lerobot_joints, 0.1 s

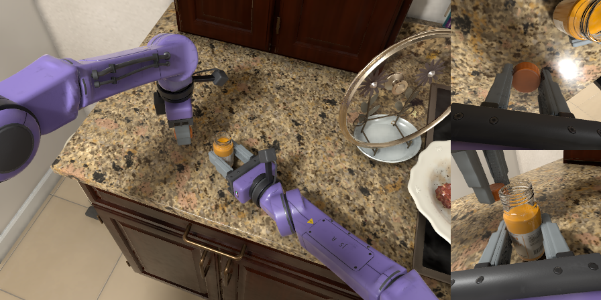R joints 77 31 75 83 74 -15 14, 629 40 43, 52 84 -17, 85 -53 0, 42. L joints 122 -7 10 58 16 -75 153, 632 135 74, -1 0 -100, -87 -49 1, 38. Torso joints 780. Camera 176 -140 748, 54 21 -82, 35 -94 -1
{"right_j1.pos": 77.0, "right_j2.pos": 31.0, "right_j3.pos": 74.7, "right_j4.pos": 83.4, "right_j5.pos": 74.2, "right_j6.pos": -15.2, "right_j7.pos": 13.6, "right_grip.pos": 45, "left_j1.pos": 121.7, "left_j2.pos": -7.2, "left_j3.pos": 9.7, "left_j4.pos": 58.4, "left_j5.pos": 16.1, "left_j6.pos": -75.0, "left_j7.pos": 153.4, "left_grip.pos": 40, "t1.pos": 779.9}

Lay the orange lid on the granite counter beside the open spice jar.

{"right_j1.pos": 77.1, "right_j2.pos": 31.0, "right_j3.pos": 74.7, "right_j4.pos": 83.4, "right_j5.pos": 74.2, "right_j6.pos": -15.2, "right_j7.pos": 13.7, "right_grip.pos": 34, "left_j1.pos": 117.1, "left_j2.pos": -7.4, "left_j3.pos": 8.5, "left_j4.pos": 58.7, "left_j5.pos": 13.9, "left_j6.pos": -68.7, "left_j7.pos": 150.9, "left_grip.pos": 0, "t1.pos": 779.5}
